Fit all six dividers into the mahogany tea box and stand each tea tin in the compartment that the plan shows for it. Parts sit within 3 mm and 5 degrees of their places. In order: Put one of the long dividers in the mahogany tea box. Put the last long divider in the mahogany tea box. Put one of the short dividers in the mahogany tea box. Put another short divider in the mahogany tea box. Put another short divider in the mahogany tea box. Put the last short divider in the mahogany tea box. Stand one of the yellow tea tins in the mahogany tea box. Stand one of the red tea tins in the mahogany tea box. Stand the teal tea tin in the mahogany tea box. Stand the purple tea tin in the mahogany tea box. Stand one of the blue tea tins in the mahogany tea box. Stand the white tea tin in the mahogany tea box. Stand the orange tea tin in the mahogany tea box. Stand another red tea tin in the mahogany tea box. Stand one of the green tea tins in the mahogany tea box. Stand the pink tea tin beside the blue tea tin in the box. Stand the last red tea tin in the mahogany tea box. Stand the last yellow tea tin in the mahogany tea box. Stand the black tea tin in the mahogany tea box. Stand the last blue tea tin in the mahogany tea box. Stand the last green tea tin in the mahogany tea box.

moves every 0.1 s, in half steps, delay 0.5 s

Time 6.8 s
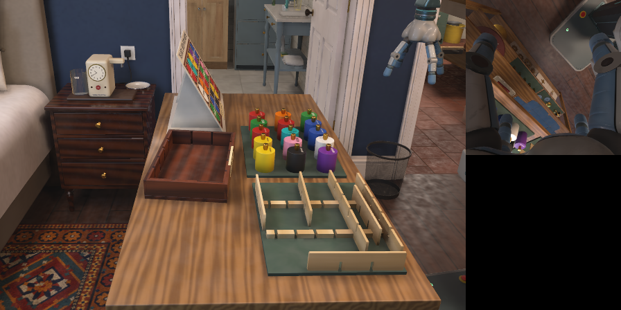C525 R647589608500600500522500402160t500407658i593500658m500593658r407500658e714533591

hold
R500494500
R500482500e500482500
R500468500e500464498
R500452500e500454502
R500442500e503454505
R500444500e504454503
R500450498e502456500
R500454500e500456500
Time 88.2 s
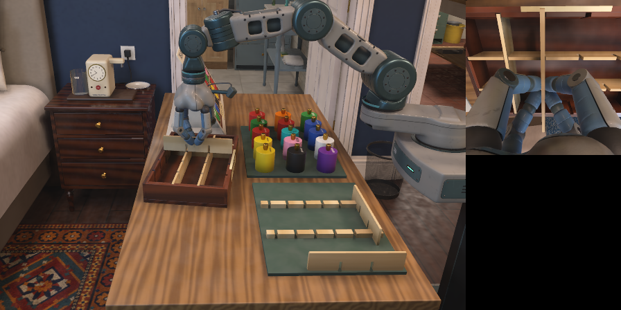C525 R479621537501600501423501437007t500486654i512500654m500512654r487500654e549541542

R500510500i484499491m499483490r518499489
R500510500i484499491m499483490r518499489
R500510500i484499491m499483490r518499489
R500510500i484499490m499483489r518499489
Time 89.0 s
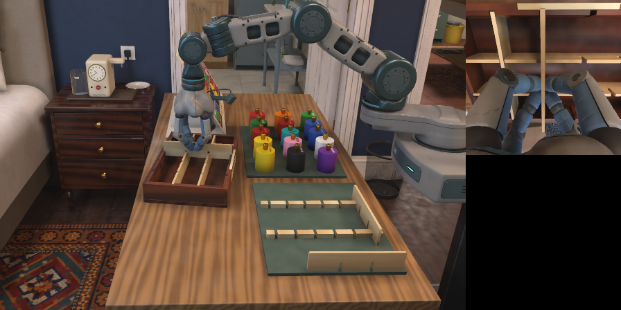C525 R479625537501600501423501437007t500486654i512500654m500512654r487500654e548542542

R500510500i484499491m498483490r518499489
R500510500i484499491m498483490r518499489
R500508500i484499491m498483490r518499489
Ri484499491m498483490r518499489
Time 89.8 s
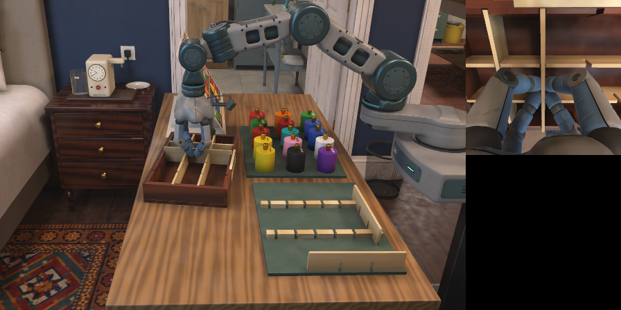C525 R479629537501600501423501437007t500486654i512500654m500512654r487500654e547544542

R500496500t500501500i500500499m500500499r500500499
R500494500t500499500i501500500m500501500r499500500
hold
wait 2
Rt500501499i498500499m500498499r502500499
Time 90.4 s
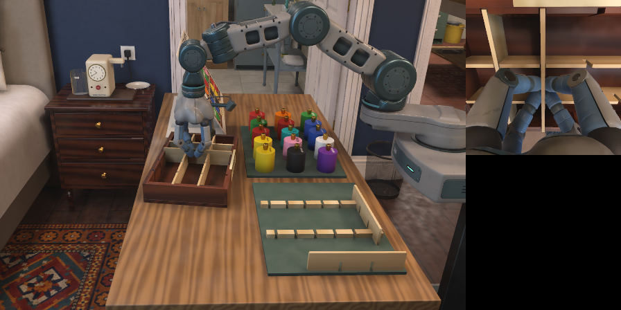C525 R479629537501600501423501437008t500486655i513500655m500513654r486500655e547544542

Rt500502499
hold
hold
R502498500t500496499i503500499m500503499r497500499
R504496500i504500499m500504499r496500499
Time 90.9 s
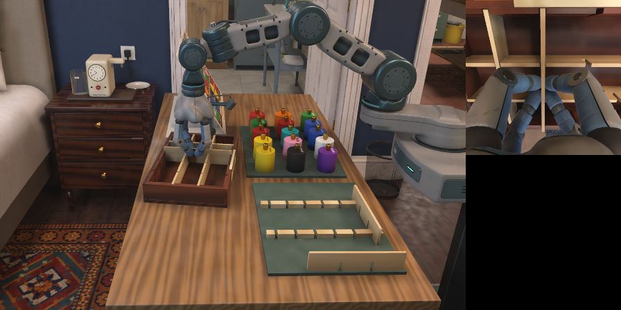C525 R479628537501600501423501437011t500485655i514500655m500514655r485500655e547543542

R508496500t500495500i504500500r496500500
R508496500t500498500e506496508
Rt500497502i504500502m500504502r497500502
R502500500t500497502i505500502m500505502r496500502
Rt500496503i505500502m500505503r495500502
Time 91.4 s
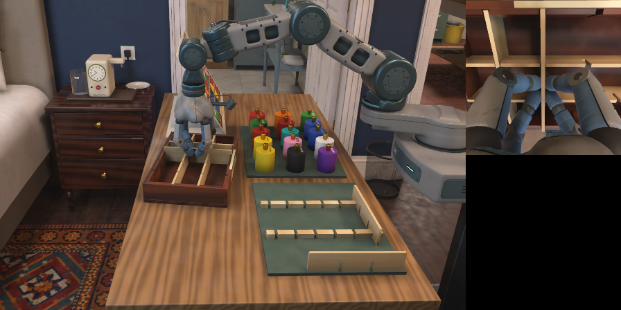C525 R479628537501600501423501437016t500482654i517500654m500517654r482500654e548543542

Ri504500502m500504502r496500502
Rt500498501i503500501
Ri502500501m500502501
hold
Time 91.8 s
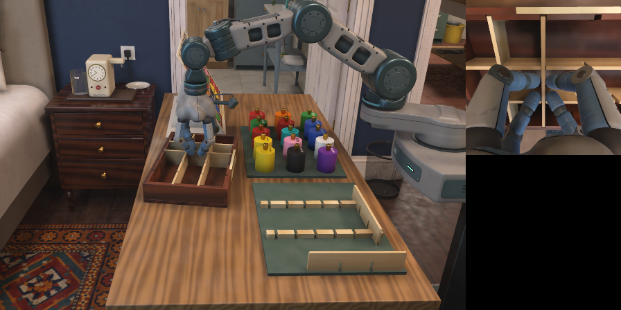C525 R480627537501600501423501437023t500479655i520500655m500520655r480500656e549542543

hold
R500490500
R500478498
R506466496500498500500
R516462492500494500500
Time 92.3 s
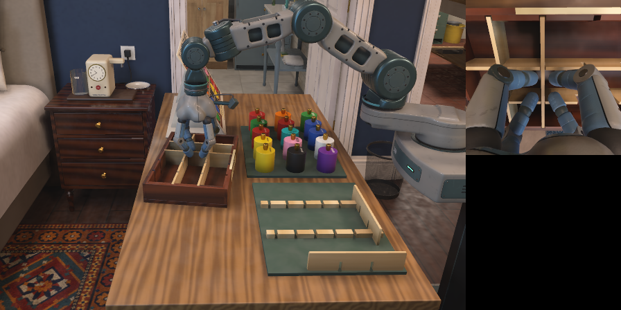C525 R480627536501600501423501437030t500476657i524500657m500524657r476500657e549542543

R537462477500486500500
R561468461500476500500
R575474450500468500500
R579480448500466498500
R577488450500464498500
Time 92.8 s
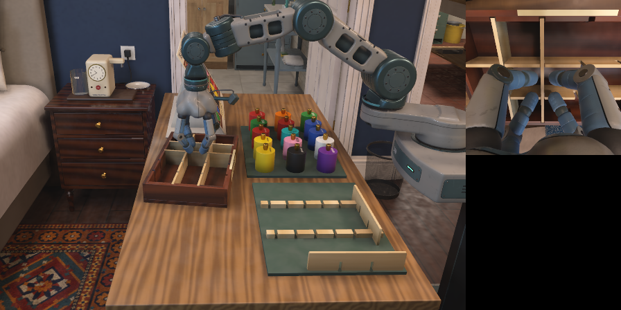C525 R481622536501600501423501436030t500476657i524500657m500524657r475500657e551539543

R575496450500462498500
R573500452498462498500
R573502454498462498500
R573500454500462498500
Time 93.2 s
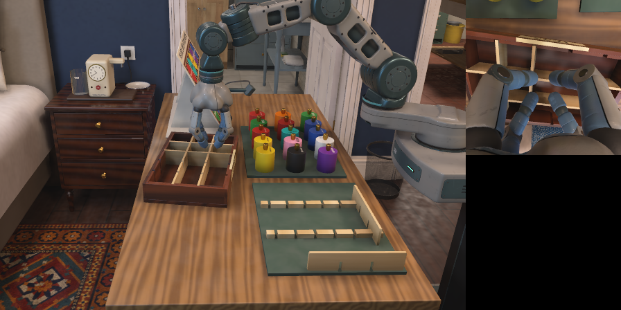C525 R494616527500600501437501423030t500476657i524500657m500524657r475500657e563527541

R575500452500462498500
R575500450500462498500
R575502450500462498500
R575502450500462498500
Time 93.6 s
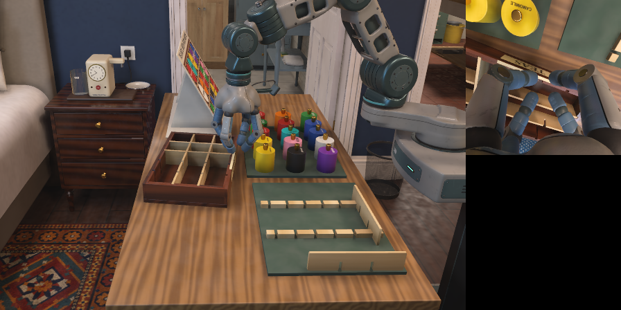C525 R510615517500600500461500408030t500476657i524500657m500524657r475500657e573521540

R577500450500460498500
R575500450498460500500
R573500452498462500500
R573500452500462498500
